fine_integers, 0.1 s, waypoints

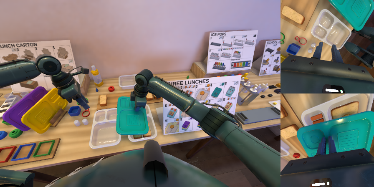R 463 62 114, -1 17 -98, -98 -20 -3, 10. L 398 293 200, 0 -25 -97, -82 -56 14, 30. Base. Head 6 45. Camera 110 8 579, 71 7 -70, 10 -100 0
46331,6239,11369,-23340,18914,1730,975,39788,29285,19967,25859,-13369,1760,2992,0,0,0,985,7785

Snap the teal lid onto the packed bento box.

45722,2711,7404,-25038,18884,28,0,38255,29849,17777,25182,-18572,262,2992,-11,-1,6,928,7786
